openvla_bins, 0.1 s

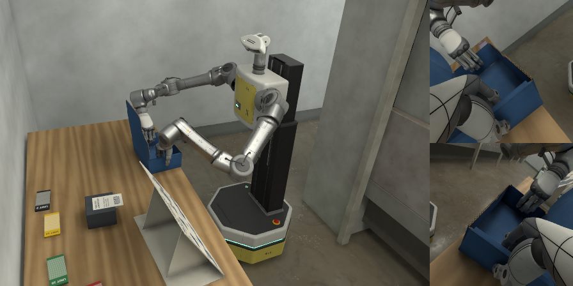R -353 -18 1923, -8 84 54, 48 51 -72, 4, tips 17 43 131, 25 63 134, 6 63 133, -11 64 130. L -237 99 1736, -3 89 46, 41 43 -81, 4, tips 18 -43 132, 25 -64 134, 7 -63 133, -11 -62 130. Base. Camera 1009, 5 -86 -50

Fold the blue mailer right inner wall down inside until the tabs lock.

128 127 127 128 128 128 1 128 130 128 128 126 128 128 127 128 128 126 127 128 128 128 128 128 128 0 128 128 127 128 128 128 128 128 128 128 128 128 128 128 128
